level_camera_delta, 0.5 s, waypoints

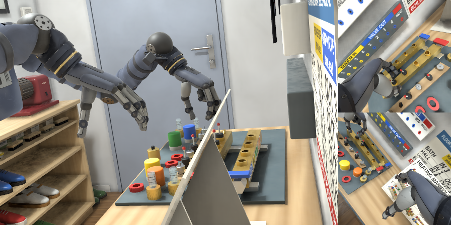R -137 185 793, 0 100 0, 100 0 8, 96, tips 15 -12 123, 21 106 124, 4 106 125, -13 107 122, -28 104 102. L 50 257 1112, -1 100 -1, -89 0 45, 32, tips 15 -23 124, 24 -70 125, 6 -71 125, -10 -41 63, -22 -39 57. Base. Camera 399, -3 21 98, 99 14 0

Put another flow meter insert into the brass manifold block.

R500500501500500500500t500500500 L471542534501501499501t500500500i500499500m500500500r500500502l500500501 B500500500
